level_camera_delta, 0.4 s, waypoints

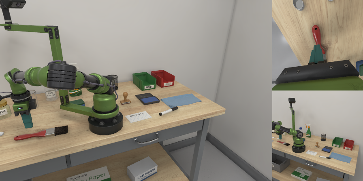R -463 453 664, 0 100 0, -33 0 95, 0. Camera 521, 0 40 92, 100 -1 0

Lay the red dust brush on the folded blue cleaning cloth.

R546513518500501500563
